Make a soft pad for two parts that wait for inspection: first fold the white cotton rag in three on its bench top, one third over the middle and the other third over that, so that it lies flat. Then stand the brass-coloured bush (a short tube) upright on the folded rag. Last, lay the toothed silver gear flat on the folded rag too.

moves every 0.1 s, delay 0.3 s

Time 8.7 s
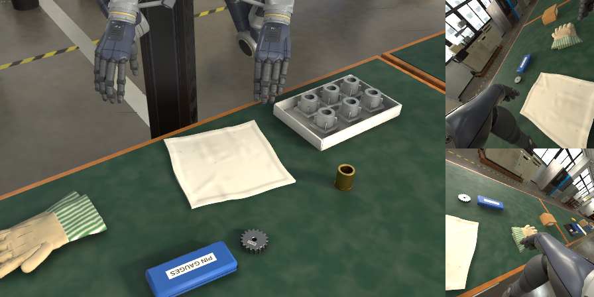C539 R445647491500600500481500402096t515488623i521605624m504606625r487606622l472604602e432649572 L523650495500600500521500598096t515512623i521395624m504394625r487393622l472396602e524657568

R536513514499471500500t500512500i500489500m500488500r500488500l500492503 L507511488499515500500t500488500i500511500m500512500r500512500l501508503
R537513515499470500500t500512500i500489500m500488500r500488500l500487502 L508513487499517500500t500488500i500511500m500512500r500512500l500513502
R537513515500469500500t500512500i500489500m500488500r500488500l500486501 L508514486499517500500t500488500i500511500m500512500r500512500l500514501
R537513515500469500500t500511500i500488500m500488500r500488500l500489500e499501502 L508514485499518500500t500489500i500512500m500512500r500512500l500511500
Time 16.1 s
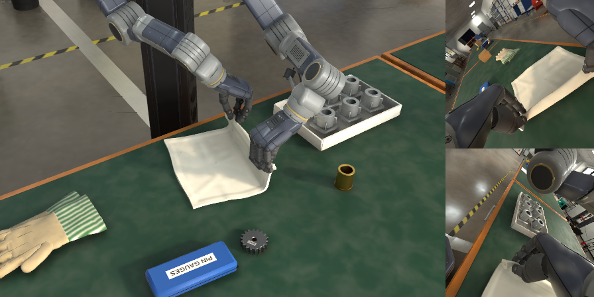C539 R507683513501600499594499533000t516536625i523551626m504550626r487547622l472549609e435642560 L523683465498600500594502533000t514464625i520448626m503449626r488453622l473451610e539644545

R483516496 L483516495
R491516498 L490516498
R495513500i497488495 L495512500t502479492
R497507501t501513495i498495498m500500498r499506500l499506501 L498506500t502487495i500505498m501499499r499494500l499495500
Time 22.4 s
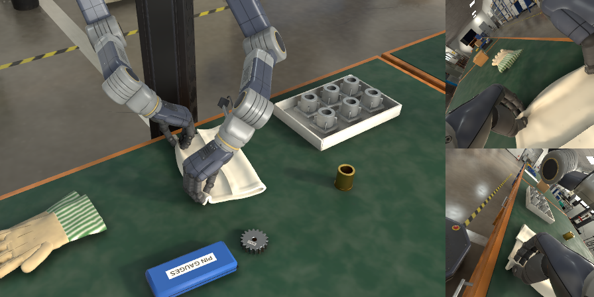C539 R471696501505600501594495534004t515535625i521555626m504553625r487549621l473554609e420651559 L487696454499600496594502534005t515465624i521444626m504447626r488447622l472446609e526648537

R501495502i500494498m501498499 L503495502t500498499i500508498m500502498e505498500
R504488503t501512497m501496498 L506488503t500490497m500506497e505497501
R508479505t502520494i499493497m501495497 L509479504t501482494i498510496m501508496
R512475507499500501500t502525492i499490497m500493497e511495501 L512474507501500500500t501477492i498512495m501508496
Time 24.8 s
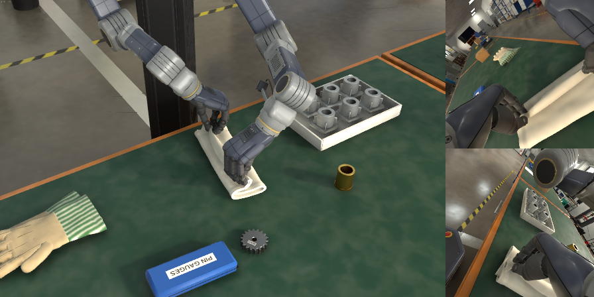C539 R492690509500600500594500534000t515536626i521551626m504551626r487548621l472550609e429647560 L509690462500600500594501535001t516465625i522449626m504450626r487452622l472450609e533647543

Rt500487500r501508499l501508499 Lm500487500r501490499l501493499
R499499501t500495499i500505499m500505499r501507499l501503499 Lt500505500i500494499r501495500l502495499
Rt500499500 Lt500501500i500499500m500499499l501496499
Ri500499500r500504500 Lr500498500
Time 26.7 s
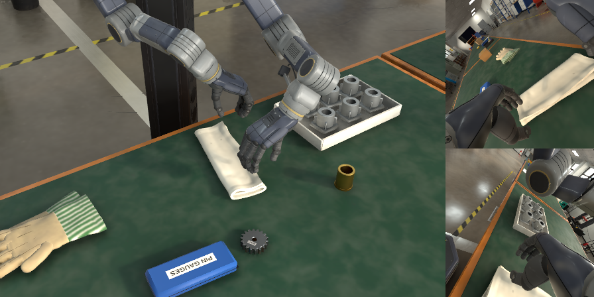C539 R504677516500600499594500534032t515523624i521570625m504570625r488571621l473572609e434644563 L525679467500600499593500536055t515488625i521418626m504418625r488418622l473417609e541643547

R448493523501503500500 L549495497500489500500
R448493523 L549496496500489500500
R450493522501502501500 L545496496500490499500
R453494521501503501500 L540498497499490499500e512483494
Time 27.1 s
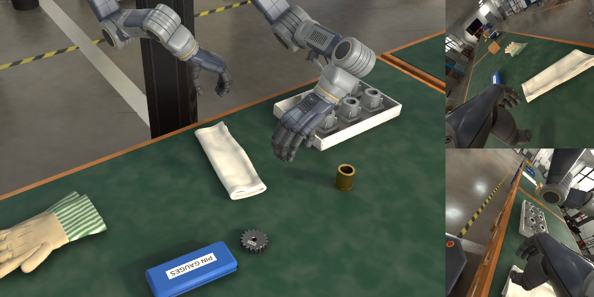C539 R485671526501600499596499529032t515523624i521570625m504570625r488571621l473572609e422655573 L546673466500600500588500548060t515491624i521416626m504416625r488415622l473413609e547637545

R459495519 L533504498499492499500
R465495516500502501500 L525509499500494499500
R474496511 L513512499
R482498508 L504512500
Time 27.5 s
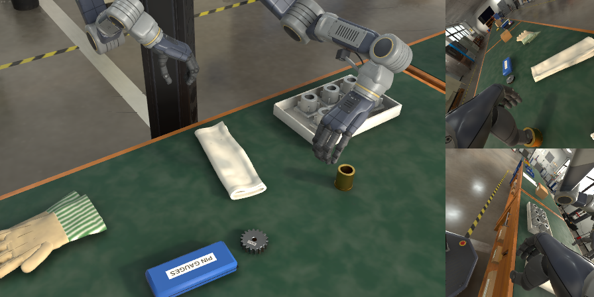C539 R465668536501600499597499526032t515523624i521570625m504570625r488571621l473572609e409661581 L565673464500600500579500561060t515491624i521416626m504416625r488415622l472413609e552630543

R489499505501500500500 L501507500
R494500503 L500503501
hold
L499499502500499500500
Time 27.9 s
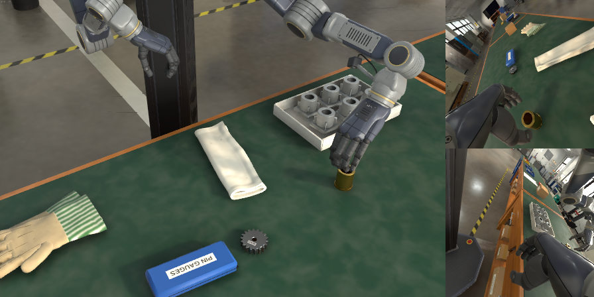C539 R455666540500600499597500525032t515523624i521570625m504570625r488571621l473572609e404662584 L571678463500600500577500564060t515491624i521416626m504416625r488415622l472413609e551628541

hold
hold
L498508500
L498518500
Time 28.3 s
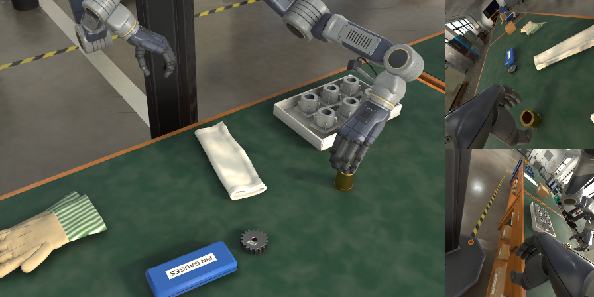C539 R454666540500600500597500525032t515523624i521570625m504570625r488571621l473572609e403662584 L571679464500600500576500565060t515491624i521416626m504416625r488415622l472413609e551629541

L499522501
L500521501
L500517500
L499512501
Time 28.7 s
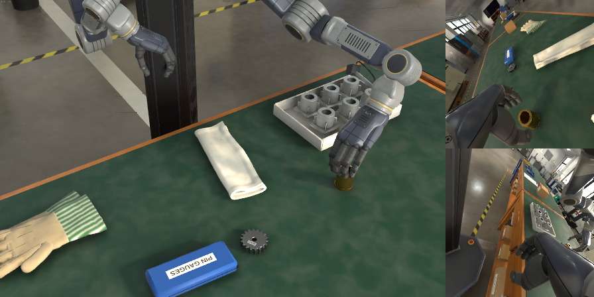C539 R454667540500600500597500525032t515523624i521570625m504570625r488571621l473572609e404662584 L571684463500600500576500565060t515491624i521416626m504416625r488415622l472413609e550630540

L499505501
hold
hold
Lt500496500i500503500m500504500r500504500l500505500
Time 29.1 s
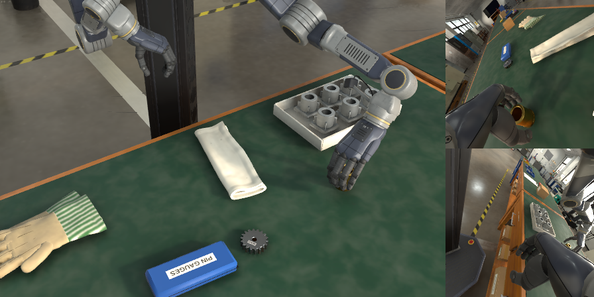C539 R454666540500600500597500525032t515523624i521570625m504570625r488571621l473572609e403662584 L571691463500600500576500565060t515491624i521416626m504416625r488415622l472413609e549630538

Lt500495500i500504500m500505500r500505500l500506500
Lt500495500m500505500r500505500l500505500
Lt500496500i500504500m500505500r500505500l500505500
Lt500496500i500505500m500505500r500505500l500505500
Lt500496500i500505500m500505500r500505500l500505500
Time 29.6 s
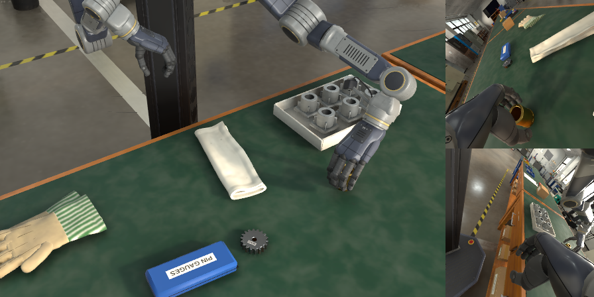C539 R454667540500600500597500525032t515523624i521570625m504570625r488571621l473572609e403662584 L571691463500600500576500565053t515487624i521419626m504420625r488419622l472418609e549630538

Lt500496500i500506500m500505500r500505500l500505500
Lt500496500i500506500m500505500r500505500l500505500
Lt500496500i500506500m500505500r500505500l500505500
Lt500496500i500506500m499500500r500505500l500505500
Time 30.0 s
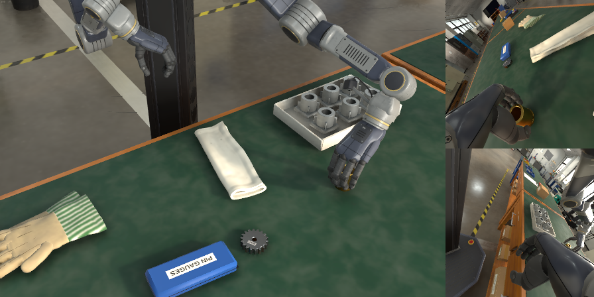C539 R454666540500600500597500525032t515523624i521570625m504570625r488571621l473572609e403662584 L571691463500600500576500565043t515483625i521424626m504426625r488425622l472424609e549630538

Lt500495500i500507500m500499500r500505500l500505500
Lt500495499i500504499m500502499r500505500
Lt501486497i500508498m500505499
Lt501485496i500508497m500505499
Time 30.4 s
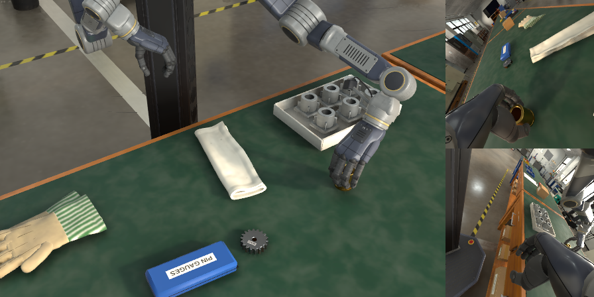C539 R454666540500600500597500525032t515523624i521570625m504570625r488571621l473572609e403662584 L571691463500600500576500565035t515479625i521430626m504428625r488431622l472430609e549630538

L499498501t501484496i500510497m500505499
L499490501t501483496
L499481501t501482496i499512497m501507498r500502500l501502500
L499473501t502480495i499513497
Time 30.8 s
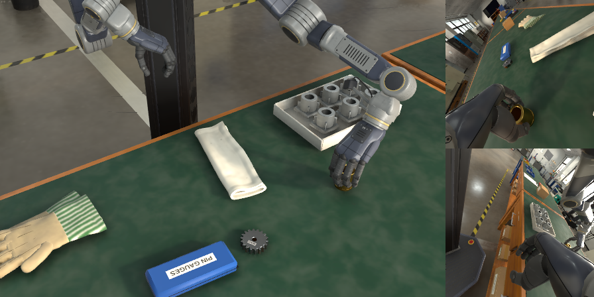C539 R454667540500600500597500525032t515523624i521570625m504570625r488571621l473572609e403662584 L571691463500600500576500565032t515477624i521431626m504429625r488435622l472433609e549630538

L499469502t502477494i499515496m500508498r500501500
L499473501t502475493i499516496m500509498e507493504
L499480501
L500489501m501509497
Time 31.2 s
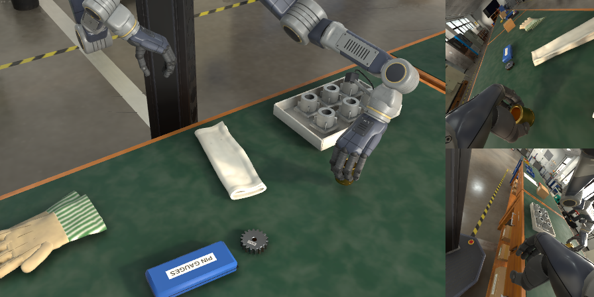C539 R454666540500600500597500525032t515523624i521570625m504570625r488571621l473572609e403662584 L571683463500600500576500565032t515477624i521431626m504429625r488437622l473435609e550630540

hold
hold
hold
L488497506
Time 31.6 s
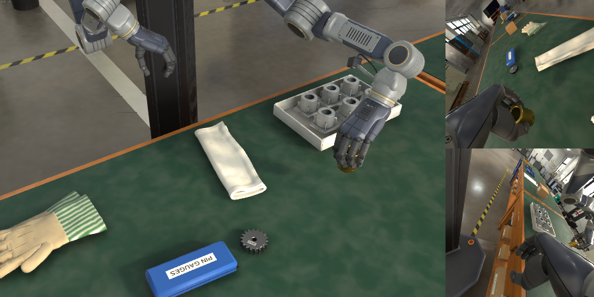C539 R454666540500600500597500525032t515523624i521570625m504570625r488571621l473572609e404662584 L571677463500600500576500565031t515477624i521431626m504430626r488437622l473435609e552628541

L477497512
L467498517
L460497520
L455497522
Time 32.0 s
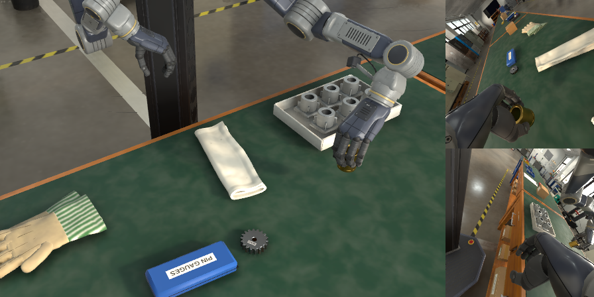C539 R454667540500600500597500525032t515523624i521570625m504570625r488571621l473572609e404662584 L567676464500600500576500565031t515477624i521431626m504430626r488437622l473435609e551632545

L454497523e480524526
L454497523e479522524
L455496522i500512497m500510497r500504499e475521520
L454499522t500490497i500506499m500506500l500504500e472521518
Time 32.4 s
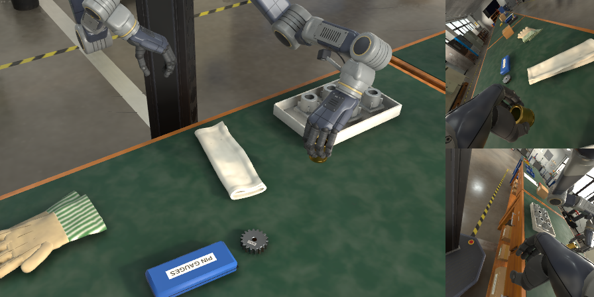C539 R454666540500600500597500525032t515523624i521570625m504570625r488571621l473572609e404662584 L550676473500600500576500565031t515477624i521431626m504430626r488437622l473435609e542645557

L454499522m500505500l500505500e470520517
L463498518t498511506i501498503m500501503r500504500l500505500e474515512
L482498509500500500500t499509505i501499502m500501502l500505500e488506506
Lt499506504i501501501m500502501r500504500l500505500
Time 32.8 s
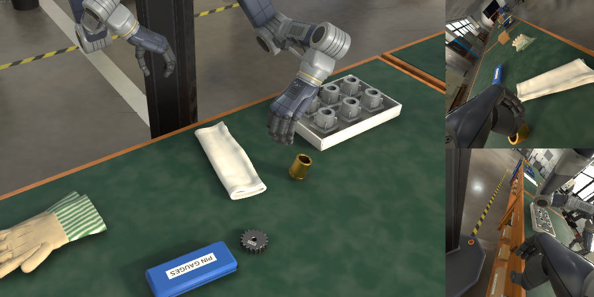C539 R454667540500600500597500525032t515523624i521570625m504570625r488571621l473572609e404662584 L530675483500600500576500565000t516455619i520445623m504440623r488440621l473437609e530654566

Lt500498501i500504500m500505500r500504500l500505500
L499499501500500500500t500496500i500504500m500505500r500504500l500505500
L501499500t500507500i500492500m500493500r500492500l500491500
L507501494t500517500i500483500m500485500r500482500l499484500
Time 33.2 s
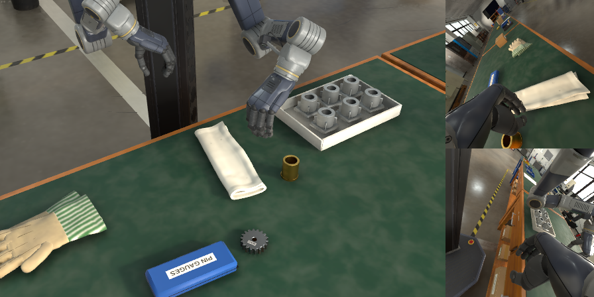C539 R454666540500600500597500525032t515523624i521570625m504570625r488571621l473572609e404662584 L523675486501600500576500565005t515463624i521444625m504442625r488443621l473443609e527656567

L515503487t500525500i500480500m500476500r500478500l500475500
L522505482t500523500i500478500m500482500r500478500l499480501
L525505479i500484500m500485500l500484500
L523504480r500492500l501492499
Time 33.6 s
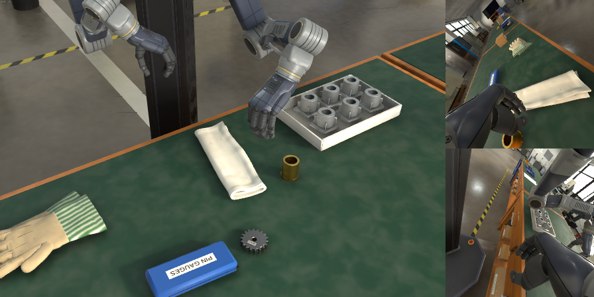C539 R454666540500600500597500525032t515523624i521570625m504570625r488571621l473572609e404662584 L525675484501600500576500565022t515471624i521435625m504435625r488433621l472434610e530654565

L519503484
L514502489
L509501493500500500500l500499500
L505501496
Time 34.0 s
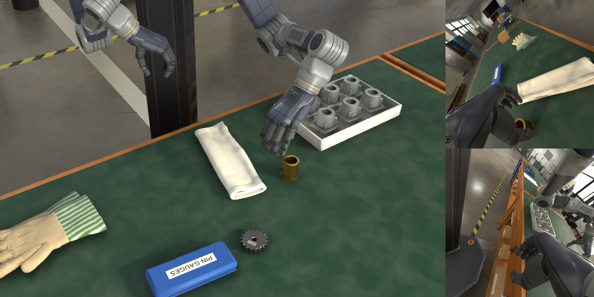C539 R454667540500600500597500525032t515523624i521570625m504570625r488571621l473572609e404662584 L535678475500600500576500565059t515490624i521416625m504416625r487416621l472414610e537649558

hold
L500499501
hold
hold
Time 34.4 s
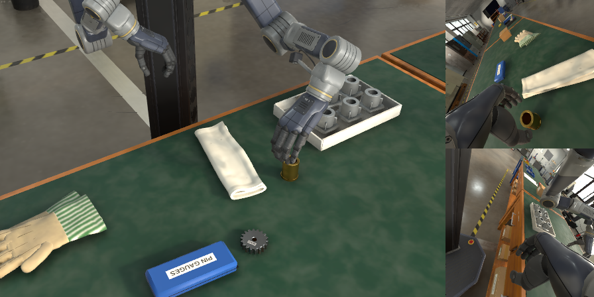C539 R454666540500600500597500525032t515523624i521570625m504570625r488571621l473572609e404662584 L539679472500600500576500565060t515491624i521416625m504416625r487415621l472413609e539647556

L499508501
L500517500
L500521500
L499521501e497503503
L499517501
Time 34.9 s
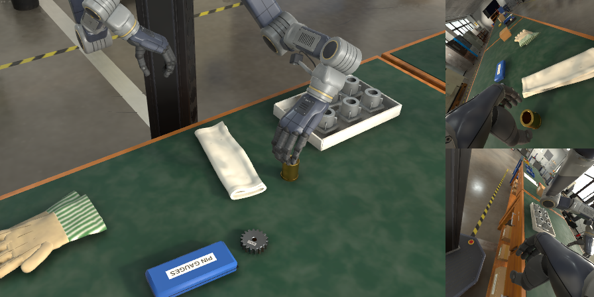C539 R454667540500600500597500525032t515523624i521570625m504570625r488571621l473572609e404662584 L539682472500600500576500565060t515491624i521416625m504416625r487415621l472413609e538648556

L500512501
L499506501
hold
hold
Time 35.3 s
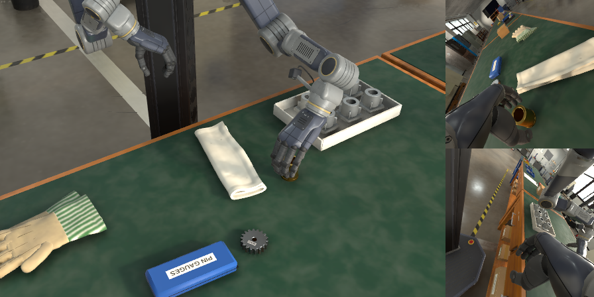C539 R454667540500600500597500525032t515523624i521570625m504570625r488571621l473572609e404662584 L540690471500600500576500565060t515491624i521416625m504416625r487415621l472413609e537649557

Lt500496500i500504500m500504500r500504500l500504500
Lt500495500i500505500m500505500r500505500l500505500
Lt500495500i500505500m500505500r500505500
Lt500496500i500505500m500505500r500505500l500504500
Lt500496500i500505500m500505500r500505500l500504500
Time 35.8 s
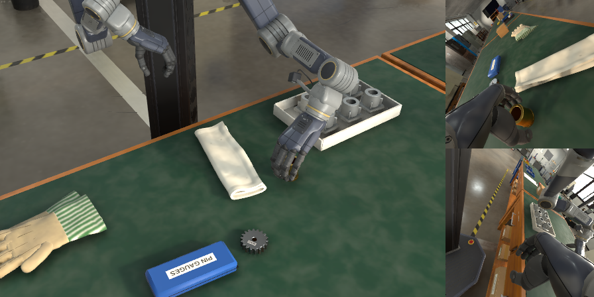C539 R454666540500600500597500525032t515523624i521570625m504570625r488571621l473572609e404662584 L540691471500600500576500565056t515489624i521418625m504418625r488417621l472416609e537649557

Lt500496500i500505500m500505500r500505500l500504500
Lt500496500i500505500m500505500r500505500l500504500
Lt500496500i500505500m500505500r500505500l500504500
Lt500496500i500505500m500505500r500505500l500505500
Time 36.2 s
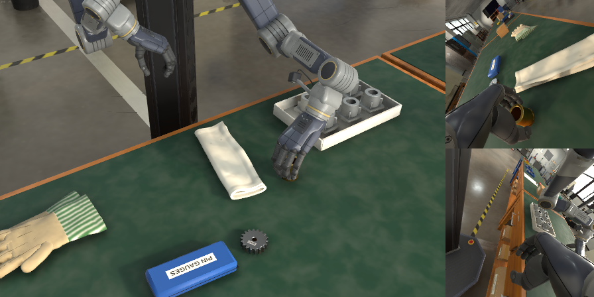C539 R454666540500600500597500525032t515523624i521570625m504570625r488571621l473572609e404662584 L540691471500600500576500565044t515484624i521424625m504424625r488424622l472421609e537649557

Lt500496500i500505500m500501500r500505500l500505500
Lt500499500i500501500r500505500l500505500
Lt500491498i500504499m500503499r500504500l500506500
Lt501482496i499509498m500506498
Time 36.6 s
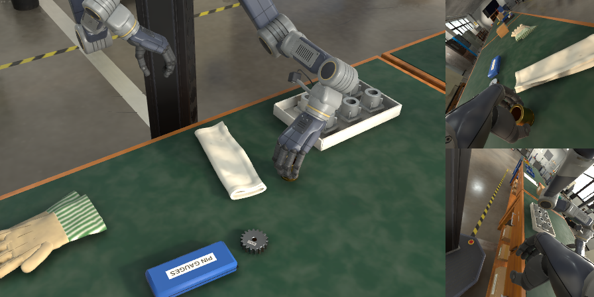C539 R454667540500600500597500525032t515523624i521570625m504570625r488571621l473572609e404662584 L539691471500600500576500565035t515480625i521429626m504429626r488430622l472426609e537649557

Lt501482496
L499498501t501483496i499511497m500507498r500502500l500502500
L499490501t501483496
L500481500
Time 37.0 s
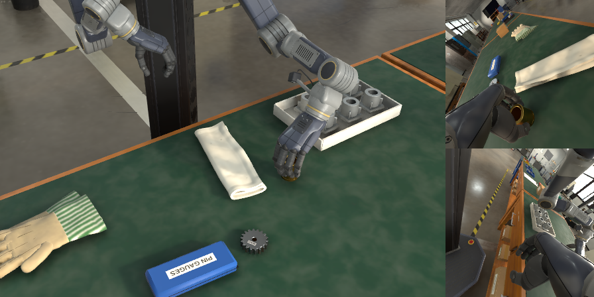C539 R454667540500600500597500525032t515523624i521570625m504570625r488571621l473572609e404662584 L540691471500600500576500565033t515477624i521430625m504429625r488435622l472433609e537649557

L500474501t501480495i500512497m500508498
L499470501t502477494i500513497
L499473501t502475492i500514496m500509497
L499480501
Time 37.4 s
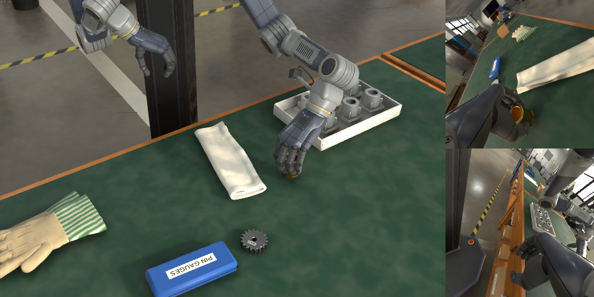C539 R454667540500600500597500525032t515523624i521570625m504570625r488571621l473572609e404662584 L540686471500600500576500565032t515477624i521431625m504430625r488436621l472434609e538648557

L499489501t502476493
L499495501i499515496
hold
hold
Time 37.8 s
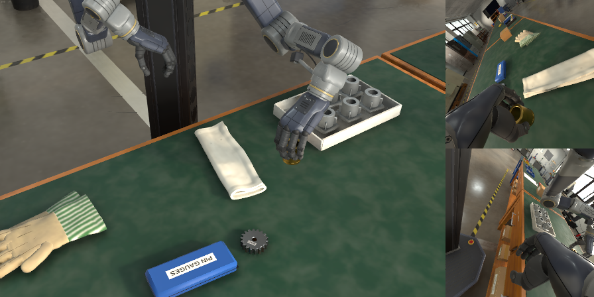C539 R454666540500600500597500525032t515523624i521570625m504570625r488571621l473572609e404662584 L540677471500600500576500565031t515476624i522430625m504429626r488436621l472434609e540646555

L489498507
L478497515e489510513
L468497521e483514518
L461496525e476517520
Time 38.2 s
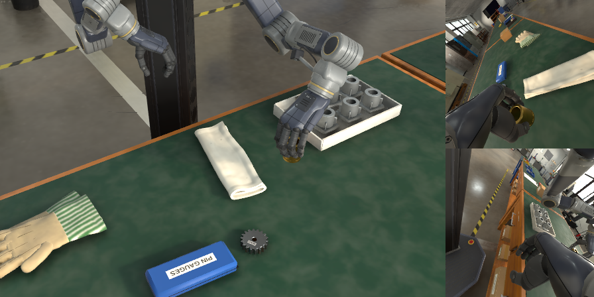C539 R454667540500600500597500525032t515523624i521570625m504570625r488571621l473572609e404662584 L538676472500600500576500565031t515477624i521431625m504429626r488436621l472434609e539647556

L457496528e469519519
L456496528e464519518
L455496528e455519514
L456498528e441519509
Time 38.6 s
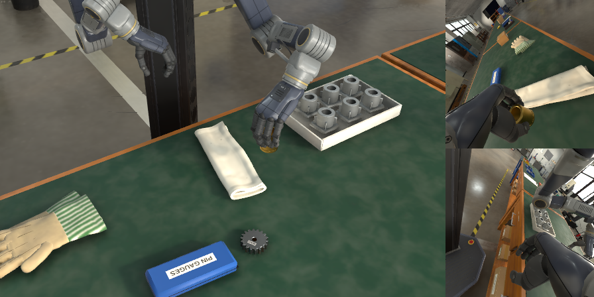C539 R454666540500600500597500525032t515523624i521570625m504570625r488571621l473572609e403662584 L522675483501600500576500565031t515477624i521431625m504429625r488436621l472434609e528655565

L460504525e429515507
L465513522
L477522516
L490526508
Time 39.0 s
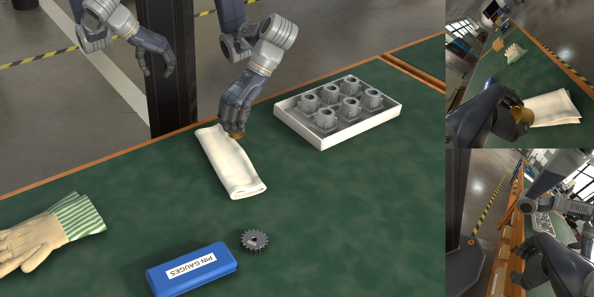C539 R454666540500600500597500525032t515523624i521570625m504570625r488571621l473572609e404662584 L503676494500600499576500565031t515476624i521431625m504429625r488436621l472434609e502663570

L497523503
L500517501t501482495i499511497m501507498
L500509501t500494499i500504499m500502499
Lt500501500i500499500m500499500r500499500l500499500
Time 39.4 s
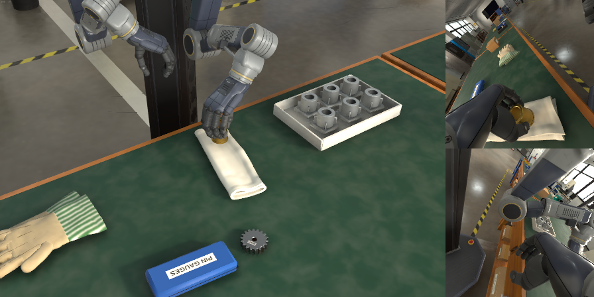C539 R454666540500600500597500525032t515523624i521570625m504570625r488571621l473572609e404662584 L497686498500600500576500565031t515476624i521431625m504429625r488436621l472434609e483662573

Lt500502500i500498500m500498500r500497500l500497500
Lt500502500i500496500m500497500r500496500l500496500
Lt500504500i500495500m500496500r500495500l500495500
Lt500510500i500491500m500491500r500486500l500484500
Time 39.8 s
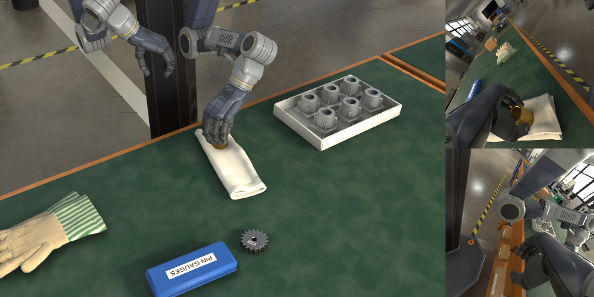C539 R454666540500600500597500525032t515523624i521570625m504570625r488571621l473572609e404662584 L497689498500600500576500565035t515479624i521429625m504428626r488435621l472433609e481662573

Lt500508500r500486500
L500499501i500495500
hold
hold
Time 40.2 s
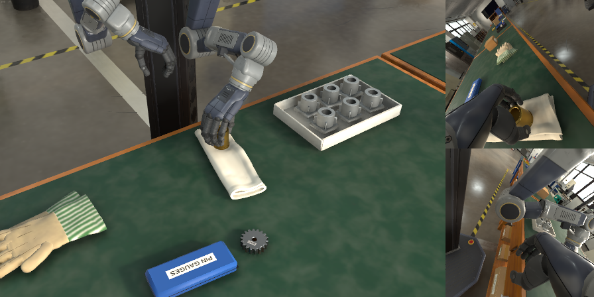C539 R454667540500600500597500525032t515523624i521570625m504570625r488571621l473572609e404662584 L497689498500600500576500565051t515487624i521421625m504420626r488422622l472419610e481662573

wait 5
L499487501
L500473500t500503500i500496500m500497500r500496500l501496500
L502463494500497500500t500511500i500488500m500488500r500488500l500489498
L503460485500492501500
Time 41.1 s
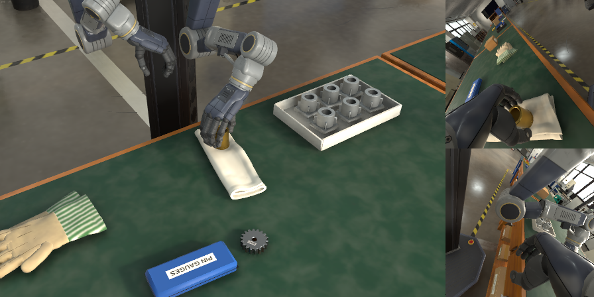C539 R454667540500600500597500525032t515523624i521570625m504570625r488571621l473572609e404662584 L497688498500600500576500565055t515488624i521419625m504418626r488419621l472416609e483662573

L507473468500483501500
L511490452500475500500
L512498445499472500500r500499500
L513500444499472500500
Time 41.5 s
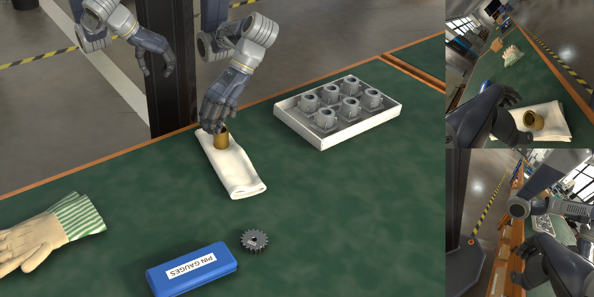C539 R454666540500600500597500525032t515523624i521570625m504570625r488571621l473572609e404662584 L498672493500600500570500572075t514498624i521408625m504408626r488408622l472406607e503662569

L513500444499471500500
L513499444498471500500
L513499444498471500500
L513500444499471499500
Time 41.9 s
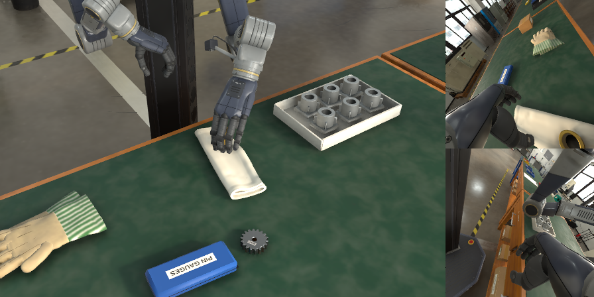C539 R454667540500600500597500525032t515523624i521570625m504570625r488571621l473572609e404662584 L504672469500600502535499594078t514499624i521407625m504406626r488406622l472405607e519658556

L513500444499471499500
L513501444499471499500
L513505447499473499500
L511511453499476499500
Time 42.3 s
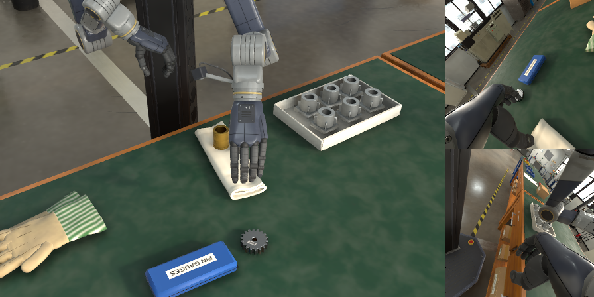C539 R454666540500600500597500525032t515523624i521570625m504570625r488571621l473572609e403662584 L509671443500600501492499600078t514499624i521407625m504406626r488406622l472405607e524650536

L508521467499482499500
L505528482499489499500
L503526494
L501519500
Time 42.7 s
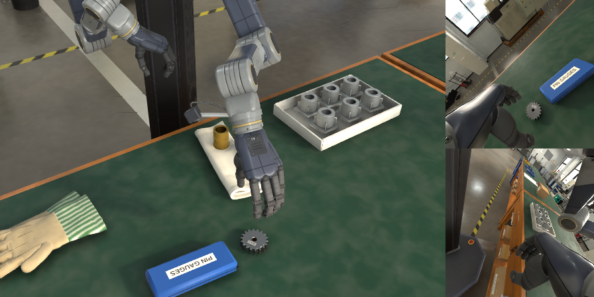C539 R454667540500600500597500525032t515523624i521570625m504570625r488571621l473572609e403662584 L514674423499600501458499591078t514499624i521407625m504406626r488406622l472405607e520641521

L501512502e501501501
L500506502
hold
hold
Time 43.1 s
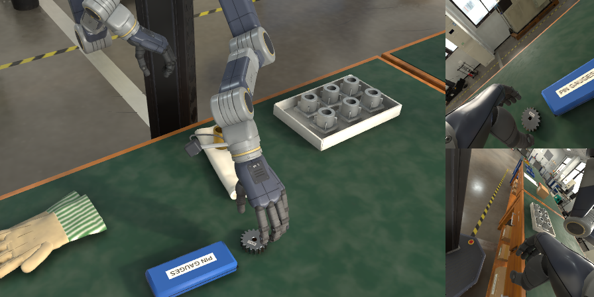C539 R454666540500600500597500525032t515523624i521570625m504570625r488571621l473572609e403662584 L515684417500600501449499586078t515499624i521407625m504406626r488406622l472405607e517640518

hold
L499511501
L499522501
L499522501
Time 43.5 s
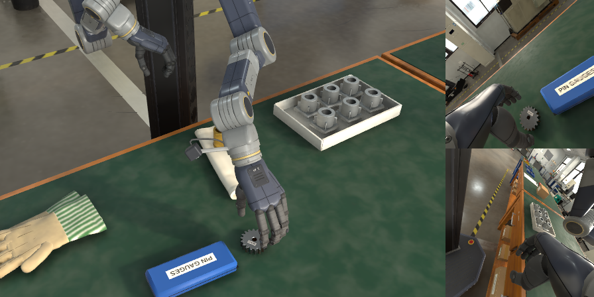C539 R454667540500600500597500525032t515523624i521570625m504570625r488571621l473572609e403662584 L515686418500600500449500586078t515499624i521407625m504406626r488406622l472405607e517640518

L498517501
L498509501
L499502501499499500500
hold
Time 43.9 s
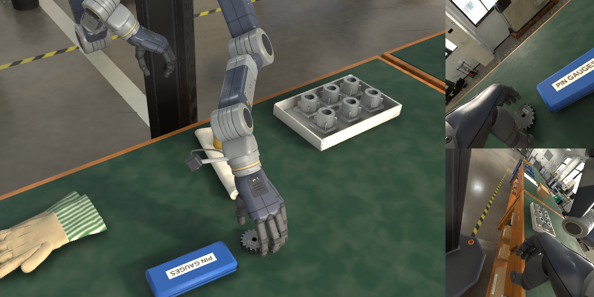C539 R454667540500600500597500525032t515523624i521570625m504570625r488571621l473572609e404662584 L515694417500600501449500586078t515499624i521407625m504406626r488406622l472405607e516641518

L500498501500500500500t500495500i500504500m500504500r500504500l501502501
Lt500494500i500505500m500505500r500505500
Li500505500r500505500l500503501
Lt500495500i500505500m500505500r500505500l500504501
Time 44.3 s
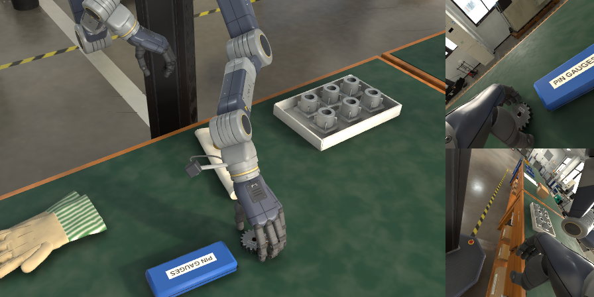C539 R454666540500600500597500525032t515523624i521570625m504570625r488571621l473572609e403662584 L515696417500600500449500586077t515499624i521407625m504406626r488406622l472405607e515641518

Lt500495500i500505500m500505500r500505500l500504501
Lt500495500i500505500m500505500r500505500l500507501
Lt500495500i500505500m500505500r500505500l500507500
Lt500496500i500505500m500505500r500505500
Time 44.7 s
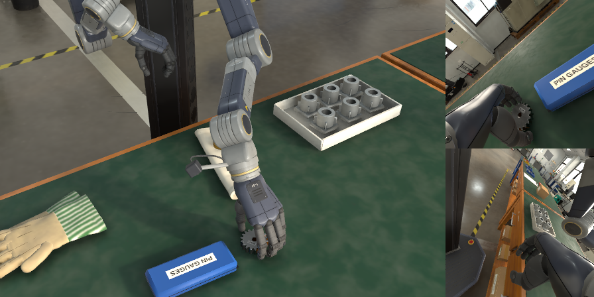C539 R454667540500600500597500525032t515523624i521570625m504570625r488571621l473572609e403662584 L515696417500600500449500586064t515492624i521414625m504413626r488413622l472410609e515641518

Lt500496500i500505500m500505500r500505500l500504500
Lt500496500i499500500m500501500r500505500l500506500
Lt501494500i500502500m500501500r500504500l500504500
Lt501483498i500508499m500504499
